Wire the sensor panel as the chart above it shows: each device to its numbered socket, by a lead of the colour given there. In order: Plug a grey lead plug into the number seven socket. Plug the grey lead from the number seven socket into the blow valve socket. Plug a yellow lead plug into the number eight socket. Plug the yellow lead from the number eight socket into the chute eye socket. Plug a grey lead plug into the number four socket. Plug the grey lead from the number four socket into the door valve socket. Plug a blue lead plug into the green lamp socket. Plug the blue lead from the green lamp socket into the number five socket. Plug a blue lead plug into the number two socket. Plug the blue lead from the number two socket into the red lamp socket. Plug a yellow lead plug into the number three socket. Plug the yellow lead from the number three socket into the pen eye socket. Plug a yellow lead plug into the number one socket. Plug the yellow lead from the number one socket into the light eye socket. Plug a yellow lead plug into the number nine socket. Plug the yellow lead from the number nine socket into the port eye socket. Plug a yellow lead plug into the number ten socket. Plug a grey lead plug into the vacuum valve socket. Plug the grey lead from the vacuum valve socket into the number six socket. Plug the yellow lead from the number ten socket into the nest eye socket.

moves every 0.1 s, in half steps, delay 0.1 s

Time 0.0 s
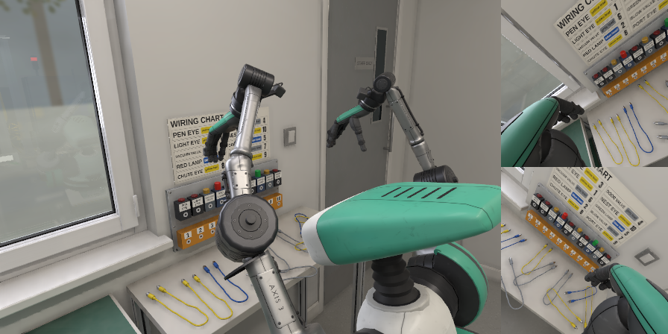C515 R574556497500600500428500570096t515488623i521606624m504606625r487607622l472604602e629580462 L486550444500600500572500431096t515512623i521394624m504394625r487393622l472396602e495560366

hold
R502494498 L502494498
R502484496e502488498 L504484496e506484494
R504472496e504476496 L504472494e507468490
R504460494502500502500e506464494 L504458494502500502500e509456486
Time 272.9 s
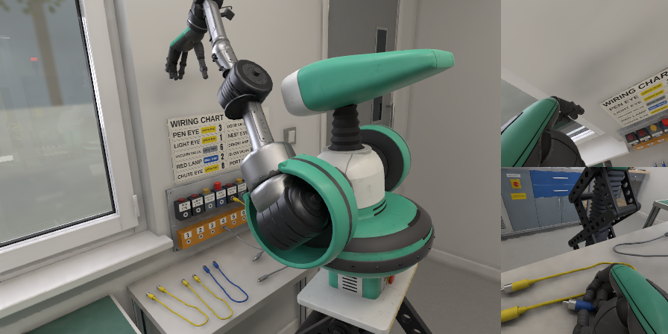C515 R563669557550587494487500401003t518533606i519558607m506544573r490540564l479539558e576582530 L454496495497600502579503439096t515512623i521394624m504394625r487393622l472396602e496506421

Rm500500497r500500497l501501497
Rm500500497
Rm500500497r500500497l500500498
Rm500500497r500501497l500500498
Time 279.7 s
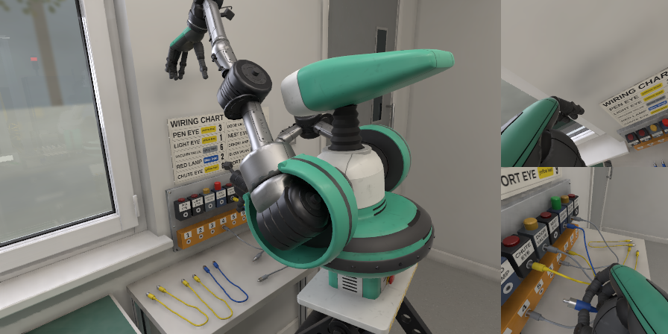C515 R488618519460585536575507566001t517534606i519557608m506545562r490543556l478541551e549538523 L454496495497600502579503439096t515512623i521394624m504394625r487393622l472396602e496506421

hold
R500502500
R498506500t502513493i503487493
R498510502i503488493
R496510504498500500500t502512494
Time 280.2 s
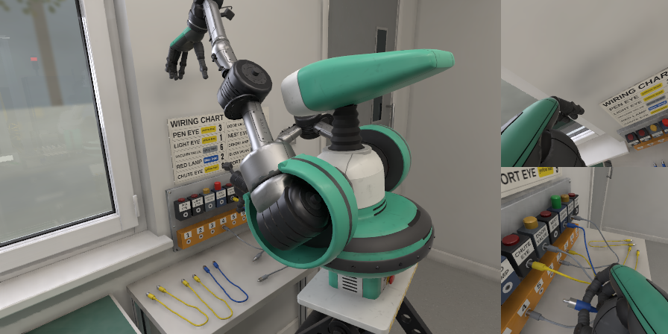C515 R488619519460585536575507566001t517534606i518557608m506545562r490543556l478541551e549539523 L454496495497600502579503439096t515512623i521394624m504394625r487393622l472396602e496506421

R496512506
R494514506i502488494
R494518506498502502500
R492522506
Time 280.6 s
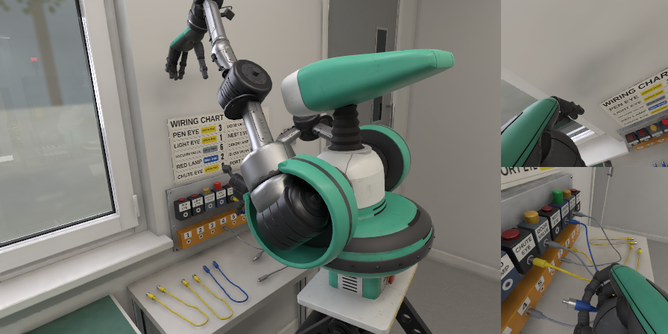C515 R486622520460585535575508566001t517534607i522556608m506545562r490543556l478541551e548540523 L454496495497600502579503439096t515512623i521394624m504394625r487393622l472396602e496506421

R492522508i496491494e492506498
R491520510498500500500
R494520508496502500500
R496520508
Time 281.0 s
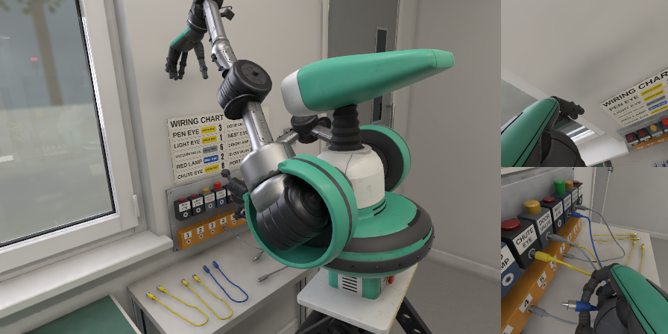C515 R484627522460585534575509565001t515534607i520556608m506545562r490543556l478541551e546542523 L454496495497600502579503439096t515512623i521394624m504394625r487393622l472396602e496506421

R494518508
R491518510498500502500
R494518508496502502500
R495516510496502502500
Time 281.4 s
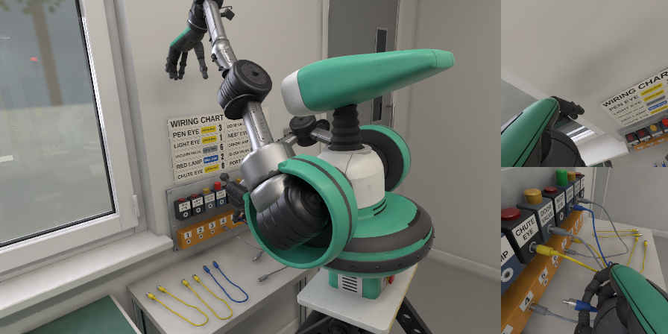C515 R483632523460586533576511564001t516534607i519557608m506545562r490543556l478541551e545545523 L454496495497600502579503439096t515512623i521394624m504394625r487393622l472396602e496506421

R495516512496500504500
R499518516494500504500
R503518516494500504500
R503518518494500504500
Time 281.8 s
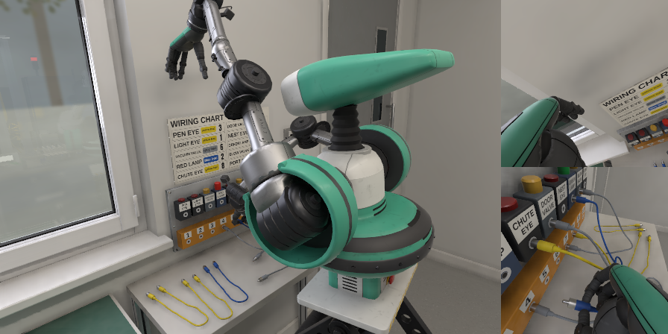C515 R482636526459586529576515563001t516534607i519557608m506545562r490543556l478541551e546547524 L454496495497600502579503439096t515512623i521394624m504394625r487393622l472396602e496506421

R503518518494502504500
R505516518494502504500
R505516518494500504500
R505516520494500504500e521516511
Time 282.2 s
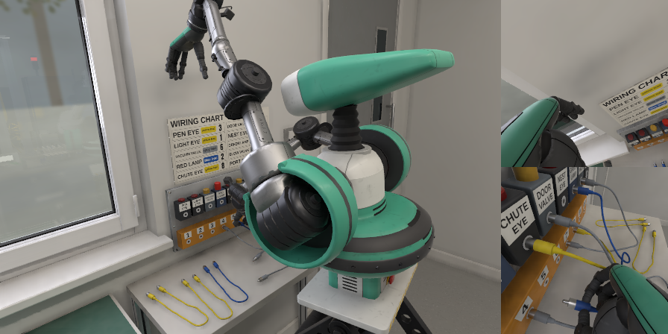C515 R483639530457586526576520562001t516534607i519557608m506545562r490543556l478541551e549549526 L454496495497600502579503439096t515512623i521394624m504394625r487393622l472396602e496506421

R507518518494498502500e523520513
R507518518494498502500e523520511
R507518520494496502500
R507516520494498500500
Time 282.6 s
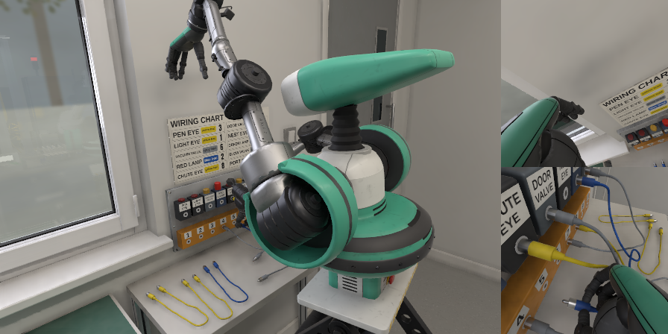C515 R484643534455587521575524562001t516534607i519557608m506545562r490543556l478541551e554553528 L454496495497600502579503439096t515512623i521394624m504394625r487393622l472396602e496506421

R505516518494498500500
R501514516494496500500
R499510514494498502500
R495506512
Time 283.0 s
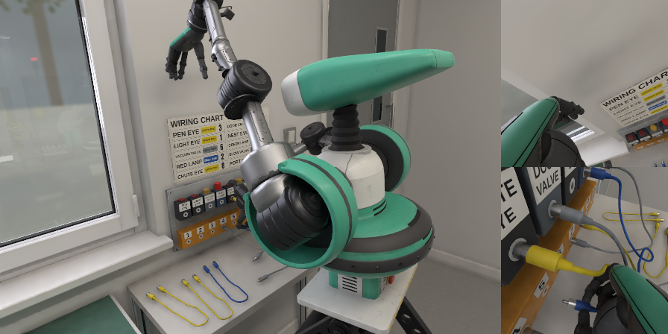C515 R485647538455588516574526562001t516534607i519557608m506545562r490543556l478541551e556555529 L454496495497600502579503439096t515512623i521394624m504394625r487393622l472396602e496506421

R493504510
R492504508
R494504506
R496502506
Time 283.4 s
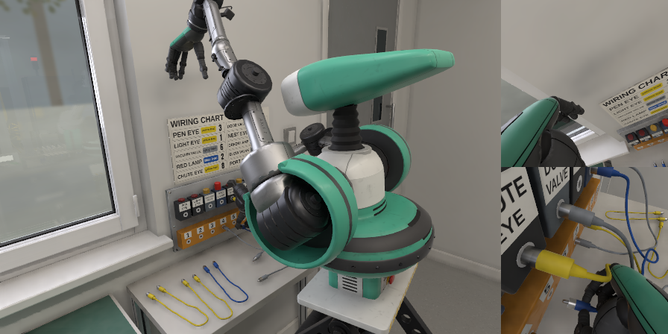C515 R483648540455588516574527562001t516534607i519557608m506545562r490543556l478541551e556556529 L454496495497600502579503439096t515512623i521394624m504394625r487393622l472396602e496506421

hold
hold
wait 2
R498500500
R498500502
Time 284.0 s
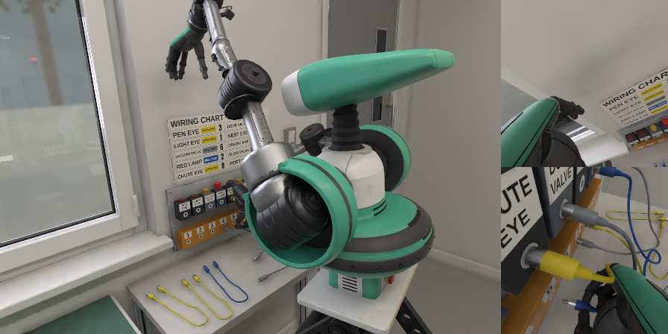C515 R483648540455588516574527562001t516534607i519557608m506545562r490543556l478541551e556556529 L454496495497600502579503439096t515512623i521394624m504394625r487393622l472396602e496506421

R498500502498500498500
R498500502
R498500504
R500500506498500500500
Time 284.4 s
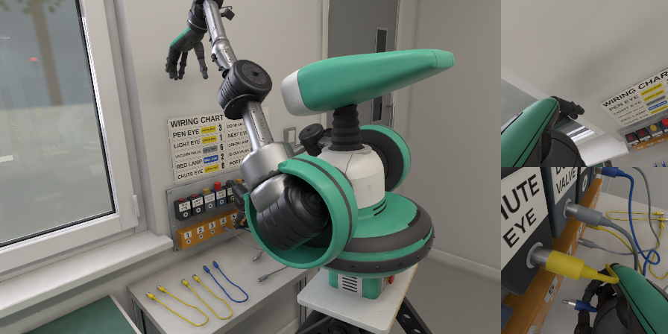C515 R482648541456588515574527561001t516534607i519557608m506545562r490543556l478541551e555556529 L454496495497600502579503439096t515512623i521394624m504394625r487393622l472396602e496506421

R498500506
R498500506498500498500
R498500506498500498500
R498500506498502500500
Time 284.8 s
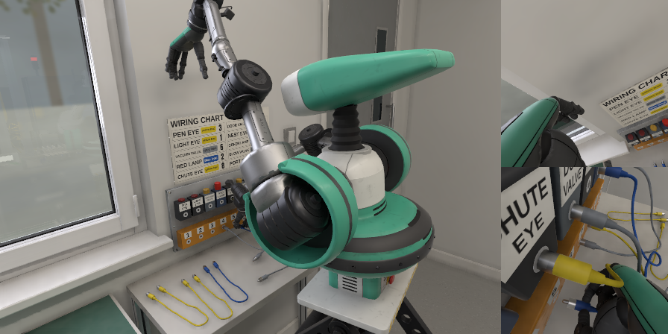C515 R482648542456589515575527561001t516534607i519557608m506545562r490543556l478541551e555556528 L454496495497600502579503439096t515512623i521394624m504394625r487393622l472396602e496506421

R498500506498502500500
R498500504
R496500504
R496500504
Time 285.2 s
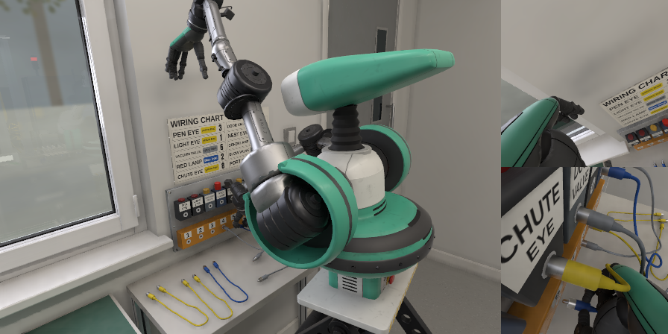C515 R481648543457589514575527560001t516534607i519557608m506545562r490543556l478541551e554557528 L454496495497600502579503439096t515512623i521394624m504394625r487393622l472396602e496506421

R496498506
R496498506
R496500504
R496500504
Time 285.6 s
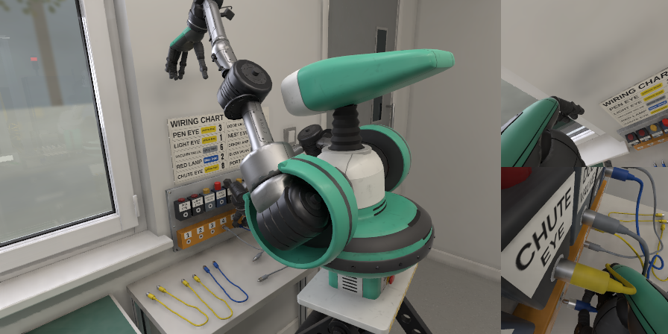C515 R480648544457589514575527560001t516534607i519557608m506545562r490543556l478541551e554557528 L454496495497600502579503439096t515512623i521394624m504394625r487393622l472396602e496506421

R496500504
R500500500
hold
hold
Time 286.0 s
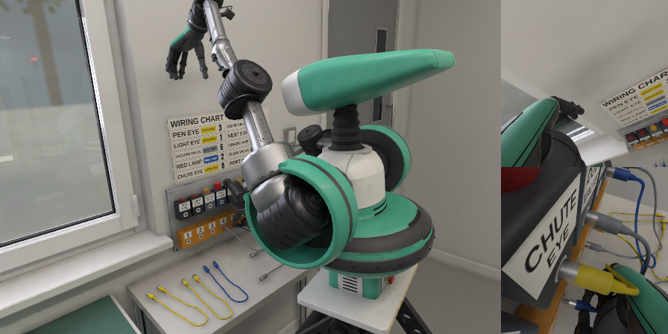C515 R480648544457589514575527560001t516534607i519557608m506545562r490543556l478541551e553557528 L455496495497600502579503439096t515512623i521394624m504394625r487393622l472396602e496506421

hold
hold
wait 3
R498500502
R498500504
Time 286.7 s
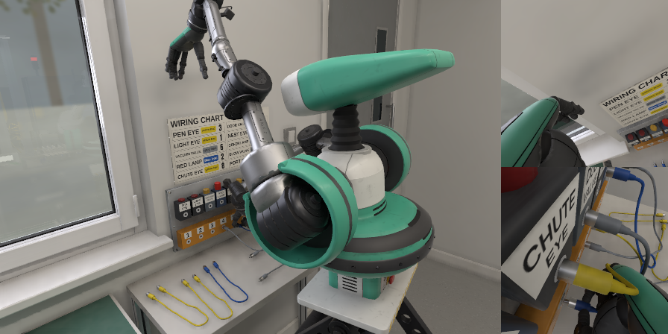C515 R480648544457589514575527560001t516534607i519557608m506545562r490543556l478541551e554557528 L454496495497600502579503439096t515512623i521394624m504394625r487393622l472396602e496506421

hold
R498500504
R496500506
R496498506
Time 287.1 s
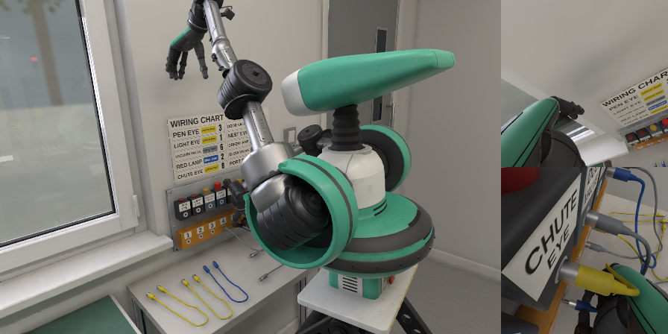C515 R480648544457589514575527560001t516534606i519557608m506545562r490543556l478541551e553557528 L455496495497600502579503439096t515512623i521394624m504394625r487393622l472396602e496506421

hold
R496496504
R494496504
R494494504
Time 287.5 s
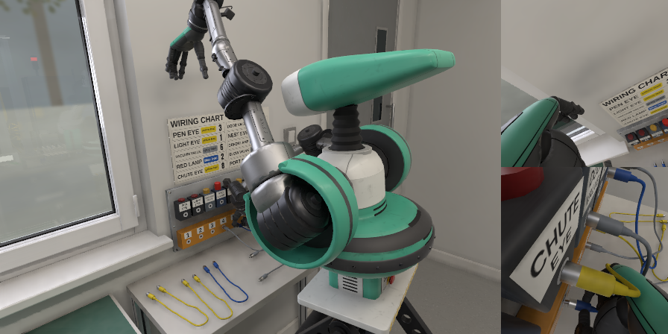C515 R480648544457589514575527560001t516534606i519557608m506545562r490543556l478541551e553557528 L455496495497600502579503439096t515512623i521394624m504394625r487393622l472396602e496506421

hold
R496494504
hold
hold
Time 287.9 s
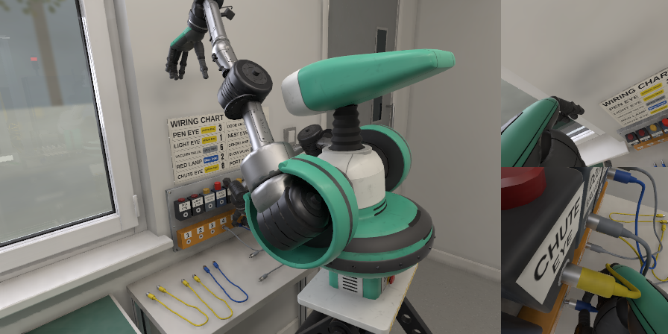C515 R480647544457589514575527560001t516534606i519557608m506545562r490543556l478541551e553557528 L455496495497600502579503439096t515512623i521394624m504394625r487393622l472396602e496506421

hold
Rt503515492i502486492m500500501
R494496504t504522486i504480486
R494496506502500502500t505523485i504479485
R492496506
R494496506504500502500
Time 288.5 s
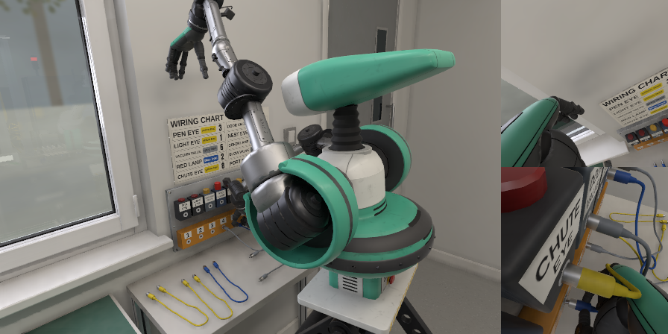C515 R480647545457589514575527560001t515535606i519557608m506545563r490543556l478541551e553557528 L455496495497600502579503439096t515512623i521394624m504394625r487393622l472396602e496506421

R492494506
R492494508502500504500
R492494508502498504500
R491494510
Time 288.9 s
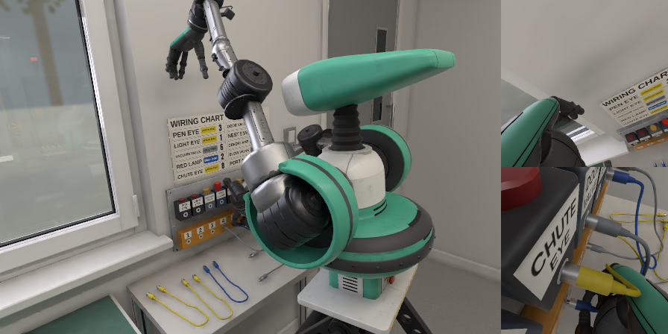C515 R479647545455588516575527560001t515535606i519557608m506545563r490543556l478541551e554557528 L455496495497600502579503439096t515512623i521394624m504394625r487393622l472396602e496506421

R489496509502500500500
hold
R487496509
hold
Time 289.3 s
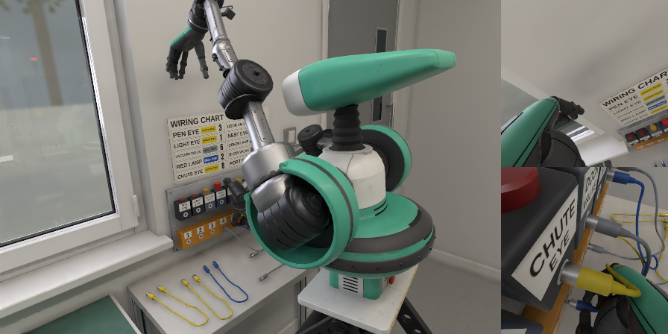C515 R479647545455588517575527561001t515535606i518557608m506545563r490543556l478541551e553557528 L455495495497600502579503439096t515512623i521394624m504394625r487393622l472396602e496506421

hold
R489496509
R489496509
R489496509
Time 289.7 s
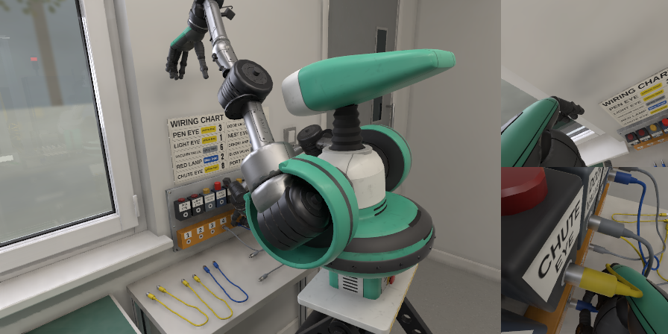C515 R478647546455587517575527561001t515535606i518557608m506545563r490543556l478541551e553557528 L455496495497600502579503439096t515512623i521394624m504394625r487393622l472396602e496506421

hold
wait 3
R492496508
R492496506
hold
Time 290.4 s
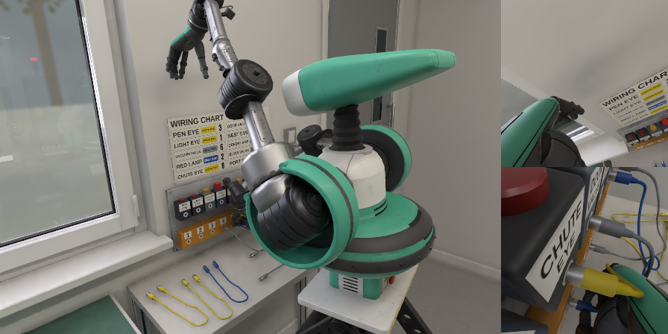C515 R478647546454587517575527561001t515535606i518557608m506545563r490543556l478541551e553557528 L455495495497600502579503439096t515512623i521394624m504394625r487393622l472396602e496506421

R494496504
hold
R496496502
R496496500
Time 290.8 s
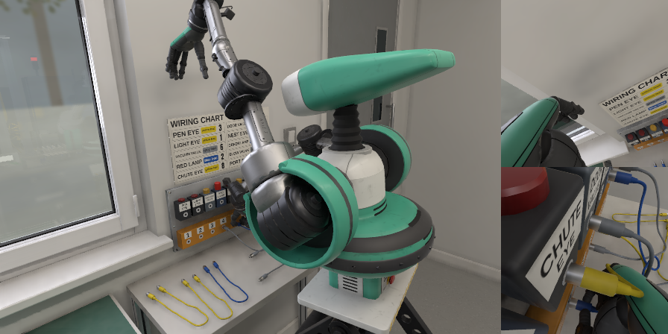C515 R478647546454587517575527561001t515535606i519557608m506545563r490543556l478541551e553557528 L455496495497600502579503439096t515512623i521394624m504394625r487393622l472396602e496506421

R496496500
R498496500
R498496498
R500496498
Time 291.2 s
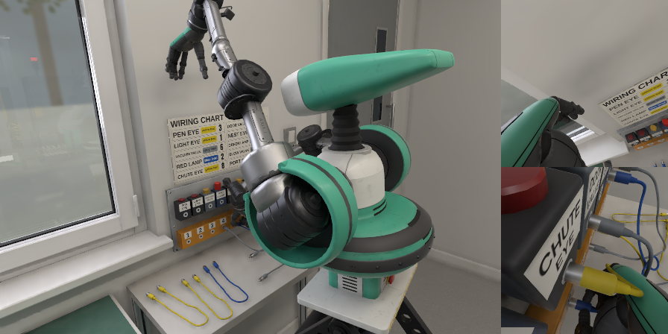C515 R478647545454587517575527561001t516535606i519557608m506545563r490543556l478541551e553557528 L454496495497600502579503439096t515512623i521394624m504394625r487393622l472396602e496506421

hold
R502496498
hold
hold
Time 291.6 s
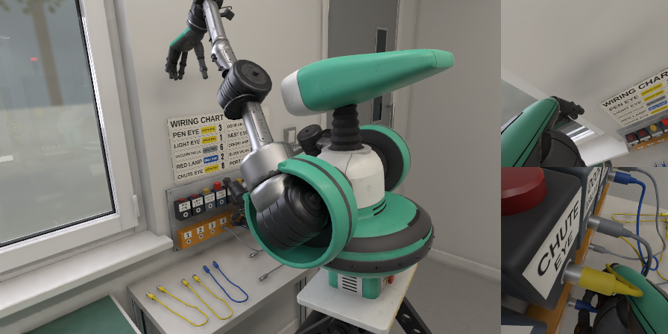C515 R478647545454587517574527561001t517535606i519557608m506545563r490543556l478541551e553557528 L454496495497600502579503439096t515512623i521394624m504394625r487393622l472396602e496506421

hold
R502498496
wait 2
R502498494
hold
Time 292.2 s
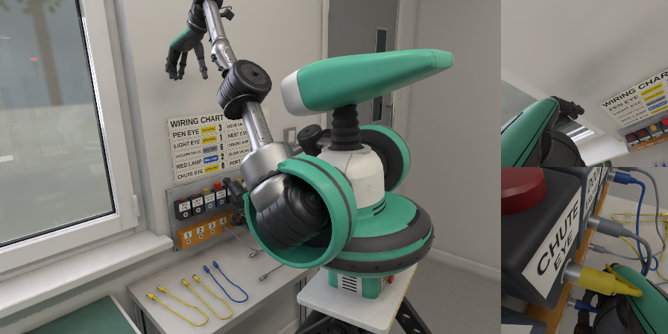C515 R478647545454587517574527561001t517535606i519557608m506545563r490543556l478541551e553557528 L454496496497600502579503439096t515512623i521394624m504394625r487393622l472396602e496506421

hold
R504498496
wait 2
R500498498
hold
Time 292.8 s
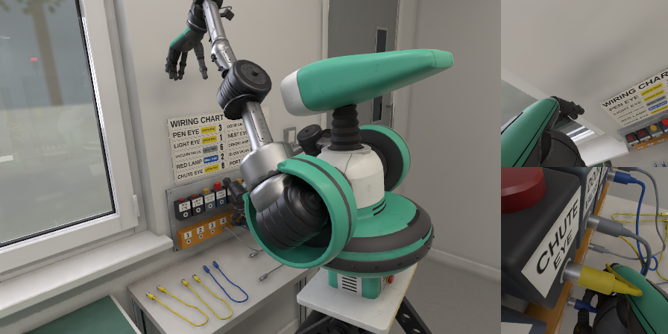C515 R478647545454587517574527561001t517535606i519557608m506545563r490543556l478541551e553557528 L454496496497600502579503439096t515512623i521394624m504394625r487393622l472396602e496506421

hold
hold
hold
R500498500
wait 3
Rt502516490i503486490m500499502r500499502l500500501
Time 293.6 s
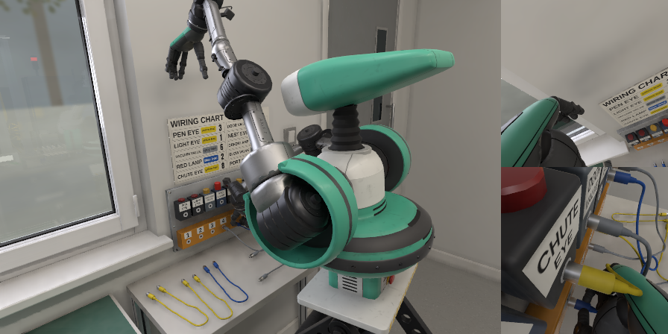C515 R478647545454587517574527561001t517535606i519557608m506545563r490543556l478541551e553557528 L454496495497600502579503439096t515512623i521394624m504394625r487393622l472396602e496506421

Rt501504498i500499497m500500506r500498506l500499503
Rt500495501i499507500m500499510r500499506l501498507
Rt500493501i499508500r500499504l500499504
Rt500493501i499508500r500500502
Rt500497500m500500502r500500502l500500502
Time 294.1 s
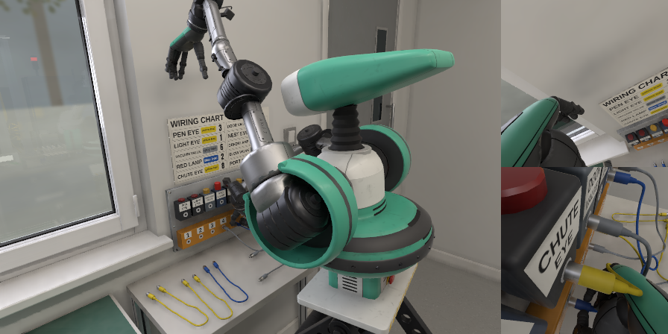C515 R478647545454587517574527561007t517531607i518562608m506544572r490541562l479540557e553557528 L454496495497600502579503439096t515512623i521394624m504394625r487393622l472396602e496506421

R500500500t500500499i499503500r500500502
Rr500500502
Rr500500502l501500501
hold
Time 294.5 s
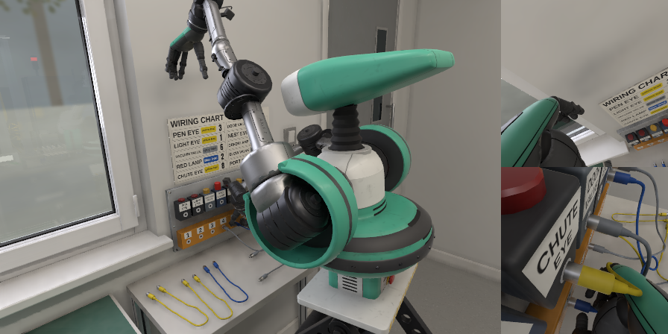C515 R478647545454587517574527561012t517529606i517568608m506543574r490541565l479539559e553557528 L454496495497600502579503439096t515512623i521394624m504394625r487393622l472396602e496506421

Ri500499500r500499501
Ri500498500r500499501
Le492498496
R504496496i500498500 L498502496500498500500e465494476
R506494494 L497506490502496500500e440490457
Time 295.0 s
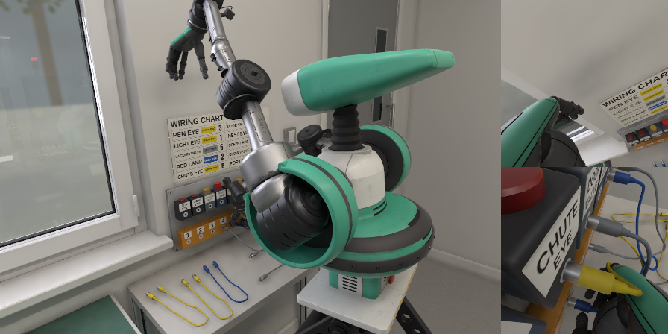C515 R478647545454587517574527561011t517529606i517566608m506543574r490540566l479539559e553557528 L455496495497600502579503439096t515512623i521394624m504394625r487393622l472396602e495506421

R504492494500500500500 L495510484502494498500e439490450
R502488494 L495514480502492498500e447492453
R504484494 L495518478504488498500e453492453
R508486494 L495524476504486498500
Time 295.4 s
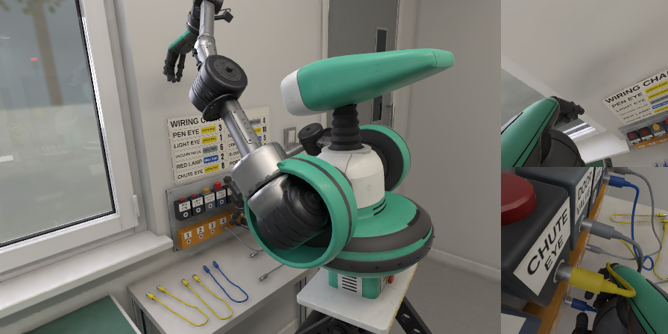C515 R479645544454587517574527561010t517529606i517565608m506543574r490540566l479539559e554556528 L453498492497600503583504444096t515512623i521394624m504394625r487393622l472396602e483504411

R508484494 L494526470504486498500
R509484490 L492528467504484498500
R507484488502500500500 L490530465504482496500
R507484486504500498500 L492530465504482496500
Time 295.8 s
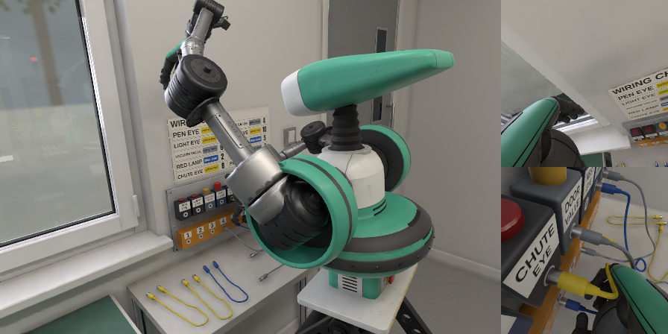C515 R481642542454587517574527561010t517529606i517565608m506543574r490540566l479539559e556554529 L452504486498600506589505454096t515512623i521394624m504394625r487393622l472396602e474504400

R505486484504500498500 L492530465504484498500
R503490482504500498500 L492528467504484498500
R503490480504500498500 L492528469504482498500
R501490478504500498500 L490530469504482498500
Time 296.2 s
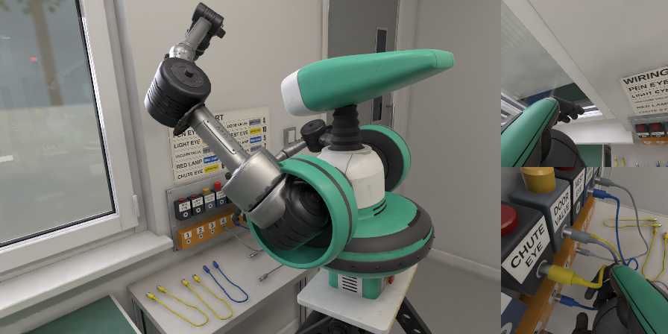C515 R482639539455587520575524562010t517529606i517565608m506543574r490540566l479539559e556552529 L450511479498599510594505466096t515512623i521394624m504394625r487393622l472396602e467505391

R501490478506500498500 L490530469504482496500
R501490476504500496500 L490530469504482496500
R501488476504500496500 L492530471502482498500
R501488478504500498500 L491530473502484498500
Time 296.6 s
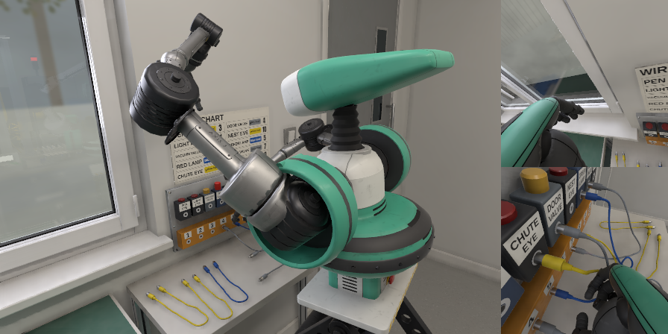C515 R483637534457587523575521563010t517529606i517565608m506543574r490540566l479539559e554551528 L448518472498599514598505479096t515512623i521394624m504394625r487393622l472396602e463508384

R501490480504500498500 L489532473504484498500
R501488482504500498500 L489532473504482498500
R503486484504500498500 L489530473504482498500
R503486486504502500500 L489530475504482498500
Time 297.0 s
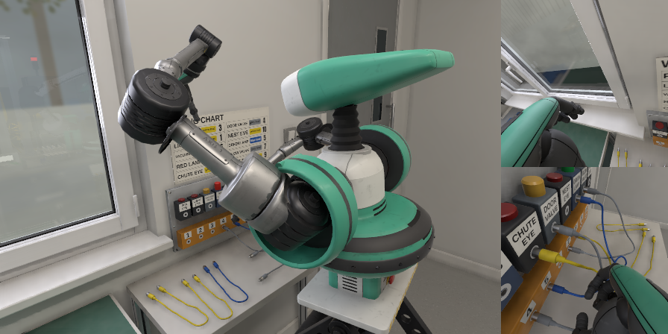C515 R483634530458587526575518563010t517529606i517565608m506543574r490540566l479539559e552550527 L445525467497599516600504492096t515512623i521394624m504394625r487393622l472396602e460510379

R505486488504502500500 L487532475504482498500e493506476
R505484488504502498500 L489534475504482498500e500500472
R505482486 L489534477504482498500e504496472
R503482486502500498500 L487534477504484496500e499502476
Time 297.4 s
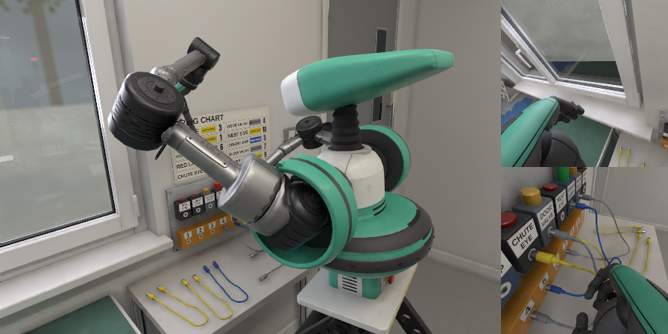C515 R484631527458586529576516563010t517529606i517565608m506543574r490540566l479539559e552549527 L443532462496598519600503506096t515512623i521394624m504394625r487393622l472396602e458511373

R503482488504502498500 L487532479504484496500
R503482488504502498500 L485534481504482498500
R503480488 L485536483504484500500
R503478490504502498500 L485534483504486500500
